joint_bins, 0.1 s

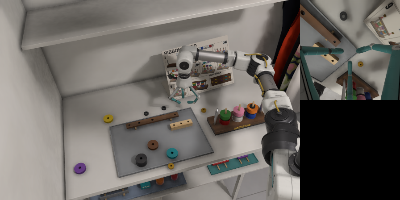R joints 77 82 -64 92 -93 97 -39, 484 -496 67, -1 0 -100, -68 -74 0, 42, tips 0 -27 167, 24 13 167, -24 14 168. Torso joints 252. Base. Camera 294 539 1133, 25 -67 -70, -96 -29 -7

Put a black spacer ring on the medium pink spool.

128 118 127 115 124 126 117 61 128 128 128 128 128 128 128 128 128 128 128 128 128
